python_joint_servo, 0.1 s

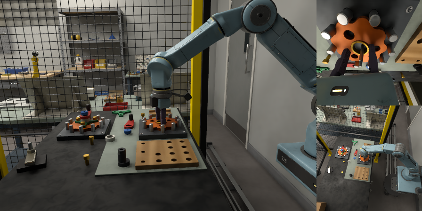R joints 6 40 -5 85 -14 66 -45, 631 -89 42, 0 0 -100, -27 96 0, 47. Torso joints 588. Base. Camera 685 692 318, -5 -96 -27, -100 6 -3
arm.servo_j([0.096, 0.693, -0.094, 1.476, -0.239, 1.145, -0.790])
arm.gripper.move(0.047)
torso.move(0.588)
base.move(0.000, 0.000, 0.000)

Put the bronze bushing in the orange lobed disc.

arm.servo_j([0.092, 0.688, -0.094, 1.472, -0.243, 1.155, -0.790])
